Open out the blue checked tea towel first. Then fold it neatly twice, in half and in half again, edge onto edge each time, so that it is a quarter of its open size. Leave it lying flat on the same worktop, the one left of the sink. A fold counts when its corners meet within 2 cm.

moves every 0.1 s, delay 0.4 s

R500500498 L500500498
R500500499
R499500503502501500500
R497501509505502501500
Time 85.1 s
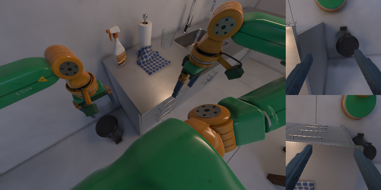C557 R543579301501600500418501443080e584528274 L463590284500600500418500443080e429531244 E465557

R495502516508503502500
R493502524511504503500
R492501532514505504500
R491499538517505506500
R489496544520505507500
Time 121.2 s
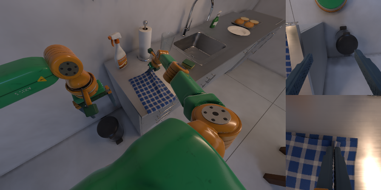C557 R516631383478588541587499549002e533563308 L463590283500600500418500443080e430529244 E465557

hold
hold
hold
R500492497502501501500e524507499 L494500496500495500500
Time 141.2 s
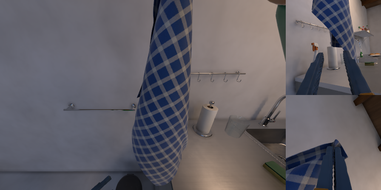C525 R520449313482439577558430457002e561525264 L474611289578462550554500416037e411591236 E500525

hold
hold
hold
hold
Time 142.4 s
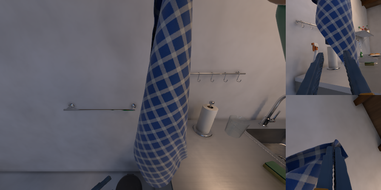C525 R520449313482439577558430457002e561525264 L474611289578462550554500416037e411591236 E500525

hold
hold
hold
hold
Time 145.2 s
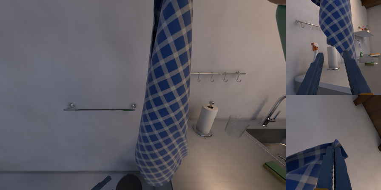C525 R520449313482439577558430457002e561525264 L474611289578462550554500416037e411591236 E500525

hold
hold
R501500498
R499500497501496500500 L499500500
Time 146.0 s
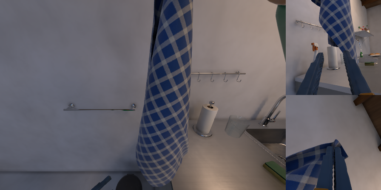C525 R520449313482439577558430457002e561525264 L474611289578462550554500416037e411591236 E500525

R492502494501485499500 L492501503
R491502494501484499500 L492501504
R491503494500484498500 L492501504
R491503494501483498500 L491501504
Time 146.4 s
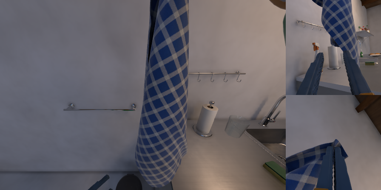C525 R517450312471439573562430466002e564527265 L472612290578462550554500416037e411591237 E500525

R491503494501482499500 L491501504
R491503493501482499500 L491501504
R490503493501483499500 L491501504
R491503494501484499500 L491501504
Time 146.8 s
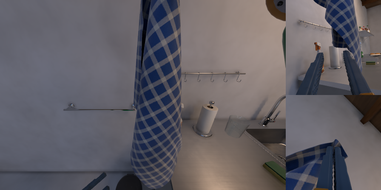C525 R513451310454439564567429480002e567530266 L468612292578462550554500416037e411591237 E500525

R491503494501484499500 L492501504
R492502493501484500500 L492501504
R493502493501484500500 L492501503
R494502494501486500500 L493501503
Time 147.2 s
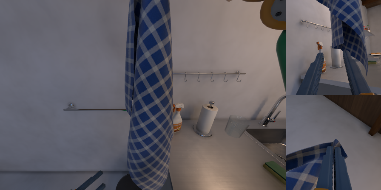C525 R508452308438439550569428496002e568532267 L463613294578462550554500416037e412591238 E500525

R494502494501487500500 L494501503
R494501495501489500500 L495500502
R496501495501491500500 L496500501
R498501496 L498500500
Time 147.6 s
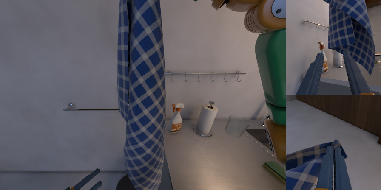C525 R504453306428439534568427511002e564535270 L459613296578462550554500416037e413592239 E500525

R500500497500498500500 L500500499
hold
hold
hold
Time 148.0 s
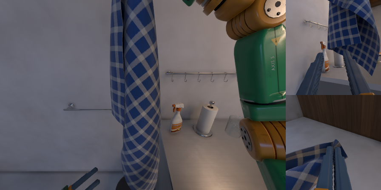C525 R501454305424439521565427521002e557536273 L457614297578462550554500416037e414593240 E500525

hold
hold
hold
hold
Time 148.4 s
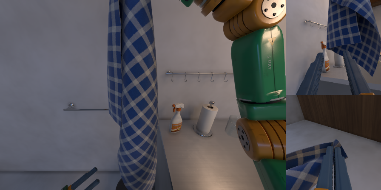C525 R501454305423439519564426522002e556536273 L457614297578462550554500416037e414593240 E500525

hold
hold
hold
hold
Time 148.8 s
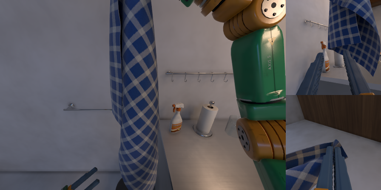C525 R501454305423439520564426522002e557536273 L457614297578462550554500416037e414593240 E500525

hold
hold
hold
hold
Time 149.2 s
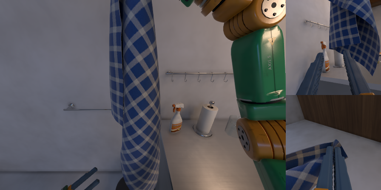C525 R501454305423439520564426522002e557536273 L457614297578462550554500416037e414593240 E500525

hold
hold
hold
hold
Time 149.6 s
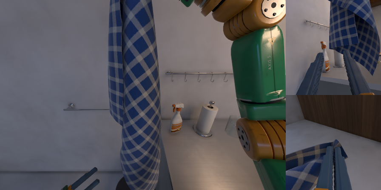C525 R501454305423439520564426522002e557536273 L457614297578462550554500416037e414593240 E500525

hold
hold
hold
hold
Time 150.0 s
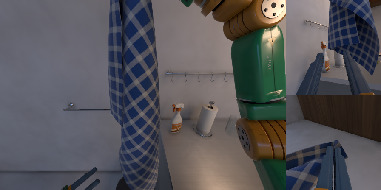C525 R501454305423439520564426522002e557536273 L457614297578462550554500416037e414593240 E500525

hold
hold
hold
hold
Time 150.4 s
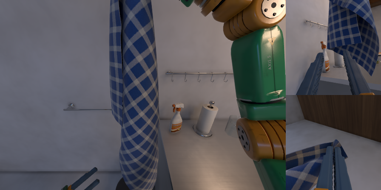C525 R501454305423439520564426522002e557536273 L457614297578462550554500416037e414593240 E500525

hold
hold
hold
hold
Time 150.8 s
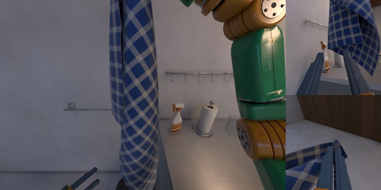C525 R501454305423439520564426522002e557536273 L457614297578462550554500416037e414593240 E500525

hold
hold
hold
hold
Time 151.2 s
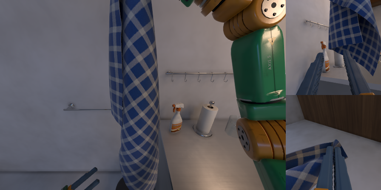C525 R501454305423439520564426522002e557536273 L457614297578462550554500416037e414593240 E500525

hold
hold
hold
hold
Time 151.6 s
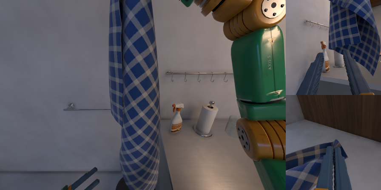C525 R501454305423439520564426522002e557536273 L457614297578462550554500416037e414593240 E500525

hold
L503499499500501500500
L509497502500503500500
L519495506499505500500
L529494508497508501500e503501506
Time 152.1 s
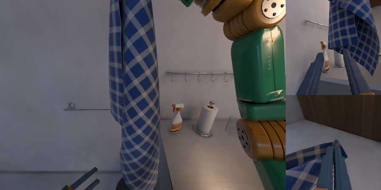C525 R501454305423439520564426522002e557536273 L457614297578462550554500416037e414593240 E500525

L536497508495510503500e504502506
L539504506492512507500e503501506
R502500497 L539515502488512513500e501500504
L535528500486510520500e499498501
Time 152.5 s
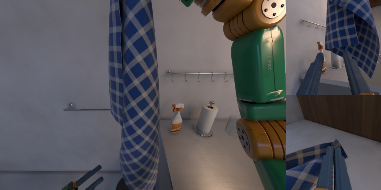C525 R501454305423439520564426522002e557536273 L462613299580462546549499413037e414593241 E500525

L528538501485506525500e498497500
L518543507487500529500e497497499
L506541517491493530500e497496498
L494531530497486530500e496495498
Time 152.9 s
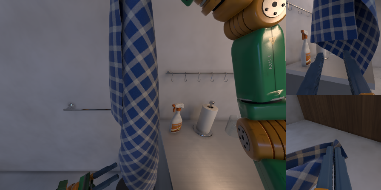C525 R501454305423439520564426522002e556536273 L477616302591479536535491407037e415594243 E500525

L483516542504479528500e496495498
L473503550512473524500e497496499
L469496549518472521500e499498501
L471496539522475520500e502501503
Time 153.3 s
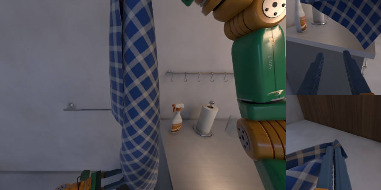C525 R501454305423439520564426522002e557536273 L484633307590521539541491409037e415593243 E500525

L478496525526480518500e504503505
L483496510527485514500e505505504
L485492495527489506500e504506500
L484488482525492498500e503507493
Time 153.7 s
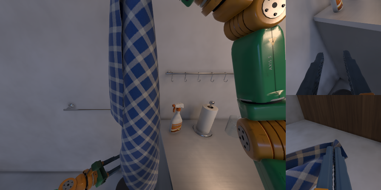C525 R501454305423439520564426522002e557536273 L473634327560537571568523431037e414592243 E500525

L485484470522496492500
L490482460520501487500
L496481452518506484500
L502481448515511483500
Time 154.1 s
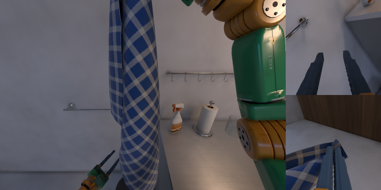C525 R501454305423439519564426522002e556536273 L465632329539514591574554460037e415593243 E500525

L506482448512514483500
L507484451509515484500e500504487
L506486457506514487500e500504488
L505489464505512489500e501503491
